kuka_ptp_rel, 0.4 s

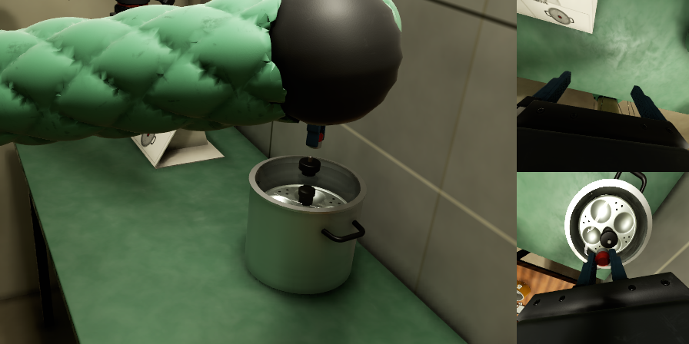R joints 111 44 -111 105 -77 80 109, 768 -192 1062, 0 0 -100, 78 62 0, 24. L joints 85 59 -76 130 -86 99 -109, 583 238 1071, 0 0 -100, 0 -100 0, 110. Torso joints 671. Base. Camera 190 -975 1485, 46 76 -46, 88 -48 7

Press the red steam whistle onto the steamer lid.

R: PTP_REL {A1 -1.26, A2 -1.69, A3 0.06, A4 -1.01, A5 -0.61, A6 -0.88, A7 0.75}
R: GRIP(0.4)
L: PTP_REL {A1 0.01, A2 0.01, A3 0.01, A4 0.05, A5 0.01, A6 0.01, A7 0.04}
